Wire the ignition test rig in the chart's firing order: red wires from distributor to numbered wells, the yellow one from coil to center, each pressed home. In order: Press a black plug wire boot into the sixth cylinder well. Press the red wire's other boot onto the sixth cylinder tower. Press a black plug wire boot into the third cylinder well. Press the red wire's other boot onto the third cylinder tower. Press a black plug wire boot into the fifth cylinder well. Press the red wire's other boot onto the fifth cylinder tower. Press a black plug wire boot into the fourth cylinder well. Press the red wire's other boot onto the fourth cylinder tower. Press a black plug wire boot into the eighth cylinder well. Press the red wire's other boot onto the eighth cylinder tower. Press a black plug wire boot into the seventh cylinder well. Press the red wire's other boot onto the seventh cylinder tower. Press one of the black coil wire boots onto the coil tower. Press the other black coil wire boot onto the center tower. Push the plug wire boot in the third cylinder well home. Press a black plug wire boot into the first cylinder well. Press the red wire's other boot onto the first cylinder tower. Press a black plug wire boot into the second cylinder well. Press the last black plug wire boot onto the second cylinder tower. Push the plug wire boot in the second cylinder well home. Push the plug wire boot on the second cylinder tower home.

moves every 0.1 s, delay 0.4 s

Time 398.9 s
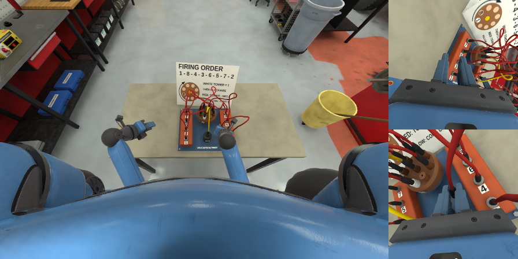C563 R540683345507570571594519471014e557655228 L441661337537571560575439526023e449656236 E500563

hold
R499499500 B500498501
R498500499 B500496501
R497500499 B501495502
R497500498 B501495502
R496500498500501500500 B501493503
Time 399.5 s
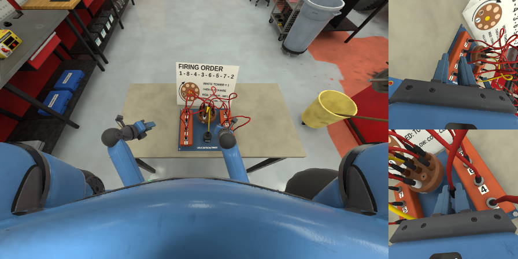C563 R540682345508570571594519471014e557655229 L441661337537571560575439526023e449656236 E500563

R494500498 B501492503
R493500498500501500500 B501491503
R493500497 B501490504
R493500497 B502488505
R493500497500501500500 B502488505
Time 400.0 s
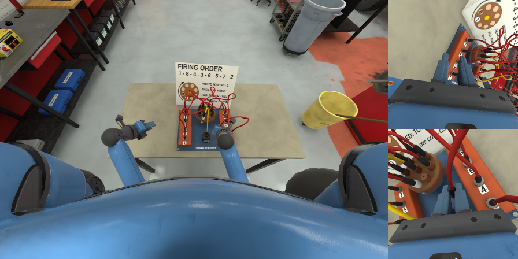C563 R537682344508570571594519471014e557655229 L441661337537571560575439526023e449656235 E500563

R491500498 B502487505
R490499497500501500500 B502486505
R490499497 B502485505
R490500497500501500500 B502485505
R490500496 B502485506
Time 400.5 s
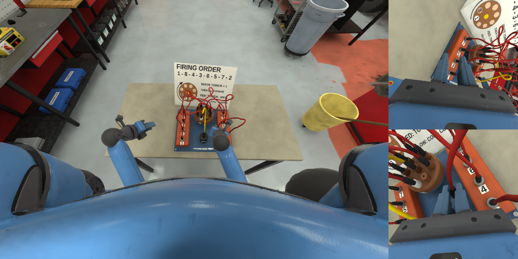C563 R533682343509570571593519469014e558655230 L441661337537571560575439526023e449656236 E500563

R489499496500501500500 B502484506
R488500497500501500500 B502484506
R489500497500502500500 B502484506
R489500497 B502484506
R489500497 B503483507
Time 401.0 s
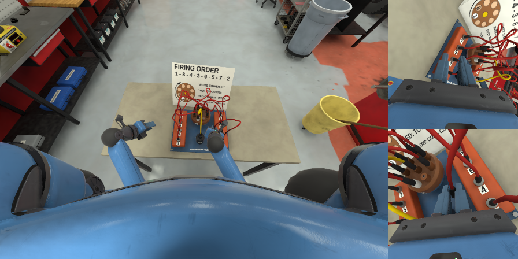C563 R527682341511570571593519467014e559655232 L441661337537571560575439526023e449656236 E500563

R489500497500501500500 B503484507
R489500497 B502484506
R489500497499501500500 B502484505
R489499497500501500500 B502485506
R490499497500501501500 B502486506
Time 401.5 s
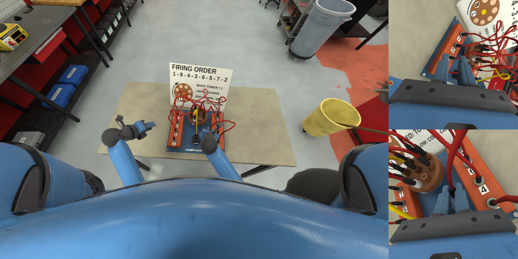C563 R521682340512570571592519465014e559655235 L441661337537571560575439526023e449656236 E500563

R490500497500501500500 B502486505
R491500497500501500500 B502487505
R491500498500501500500 B501488505
R491499498 B501488504
R492499498500501500500 B502489504
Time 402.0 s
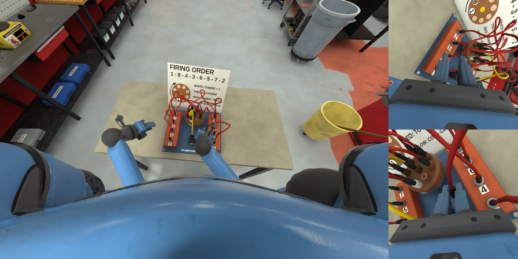C563 R515682338514570570591519463014e558656238 L441661337537571560575439526023e449656236 E500563

R494500498 B502491504
R494500499 B501492503
R495500499 B501493502
R496500499500501500500 B501494502
R496499499 B500495502
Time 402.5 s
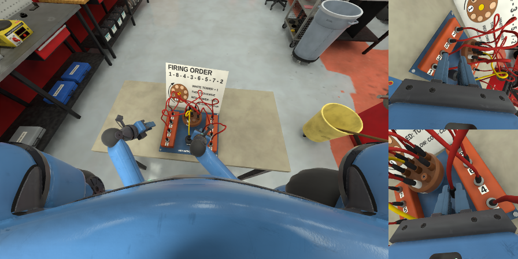C563 R510682337515570570590519461014e557656241 L441661337537571560575439526023e449656236 E500563

R497499499 B500497501
B500498501
R499500500
hold
hold
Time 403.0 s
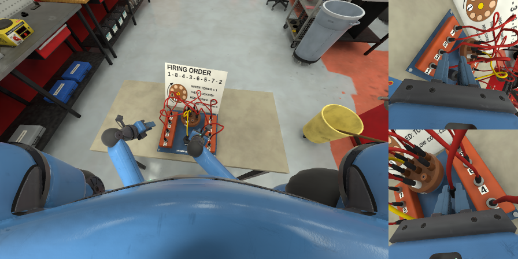C563 R508682336516570570590519460014e556656242 L441661337537571560575439526023e449656235 E500563

hold
hold
R499489503503493497500
R497480507505485495500
R493479513507481494500
R489481518508479493500
